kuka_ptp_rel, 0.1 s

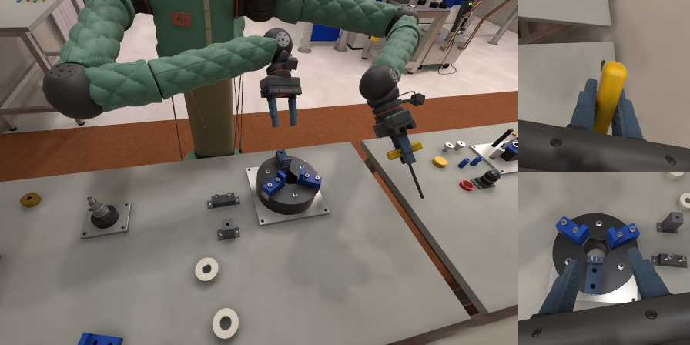R joints 83 2 -87 116 -141 105 80, 598 272 233, 70 9 -71, 34 -92 22, 55. L joints 63 81 -66 120 -146 69 131, 757 568 231, 73 34 -60, 69 -28 67, 17. Torso joints 680. Camera 1131 113 648, -64 12 -76, 11 99 6

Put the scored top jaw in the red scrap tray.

R: PTP_REL {A1 1.35, A2 -0.37, A3 -3.04, A4 -0.50, A5 -0.70, A6 -2.02, A7 6.37}
L: PTP_REL {A1 0.15, A2 0.01, A3 0.10, A4 0.03, A5 0.20, A6 0.13, A7 -0.16}
L: GRIP(0.0)
SET_torso({t1 -2.2})
